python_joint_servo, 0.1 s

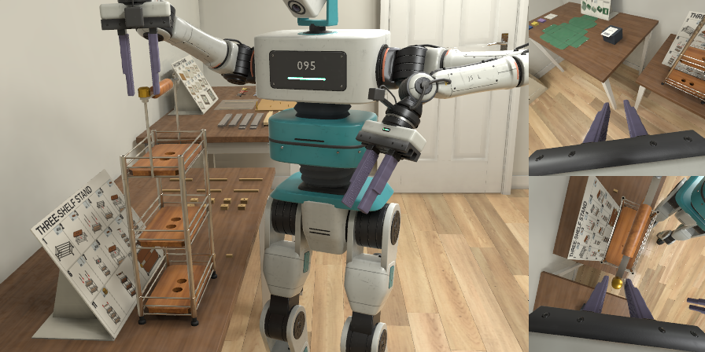R joints 117 17 -85 46 -79 116 2, 555 -185 541, 1 0 -100, -52 85 0, 38. L joints 116 77 -119 133 69 -49 37, 472 233 322, 57 -29 -77, -46 -89 0, 32. Torso joints 397. Base. Camera 1500 557 729, -85 -43 -31, -44 90 -4
right.servo_j([2.043, 0.299, -1.485, 0.807, -1.382, 2.028, 0.026])
right.gripper.move(0.038)
left.servo_j([2.031, 1.341, -2.077, 2.313, 1.213, -0.857, 0.637])
left.gripper.move(0.032)
torso.move(0.397)
base.move(0.000, 0.000, 0.000)

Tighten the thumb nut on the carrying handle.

right.servo_j([2.048, 0.296, -1.498, 0.799, -1.375, 2.028, -0.154])
